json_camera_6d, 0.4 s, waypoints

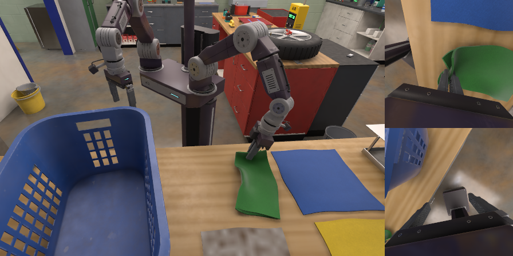R -285 -103 856, -1 78 63, -76 -41 50, 110. L 241 116 860, -25 74 63, -8 63 -77, 6. Camera 1570, 1 -78 -63
{"right": {"position": [-0.285, -0.103, 0.856], "rotation": [-0.646, 0.477, -0.596, -0.763, -0.414, 0.496], "gripper": 0.110}, "left": {"position": [0.241, 0.116, 0.860], "rotation": [0.966, 0.239, 0.098, -0.077, 0.629, -0.773], "gripper": 0.006}}

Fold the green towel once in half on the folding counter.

{"right": {"position": [-0.285, -0.102, 0.856], "rotation": [-0.646, 0.476, -0.596, -0.763, -0.413, 0.497], "gripper": 0.110}, "left": {"position": [0.242, 0.117, 0.858], "rotation": [0.966, 0.240, 0.098, -0.077, 0.629, -0.773], "gripper": 0.013}}
